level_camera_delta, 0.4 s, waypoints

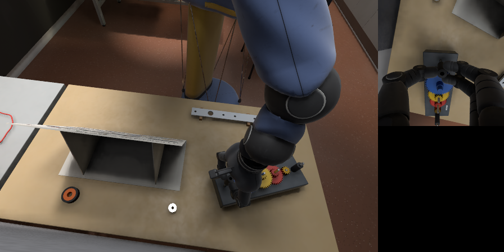R 141 534 154, -1 100 4, -23 -4 97, 7, tips 0 -17 159, 15 13 160, -15 13 160. Base. Camera 1472, 4 85 53, 100 -4 0

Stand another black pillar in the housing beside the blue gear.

R500510500500500499493t500503498i500497498m500497499 B500500501
